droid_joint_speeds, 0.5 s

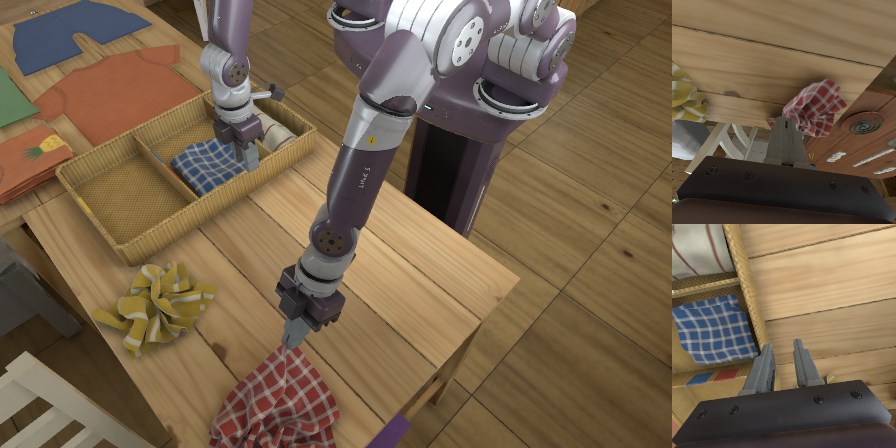R joints -4 21 44 94 0 22 4, 409 -162 162, 0 0 -100, 0 100 0, 28. L joints 1 46 26 82 -59 0 57, 588 195 140, 44 1 -90, 1 100 1, 2. Torso joints 817. Base. Camera 742 462 831, -42 -44 -79, -72 69 -1

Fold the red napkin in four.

[0.00, 0.00, 0.00, 0.00, 0.00, 0.00, 0.00, 0.70, -0.07, -0.29, -0.18, 0.47, -0.28, 0.00, -0.35, 0.97, 0.000, 0.000, 0.000, 0.000]
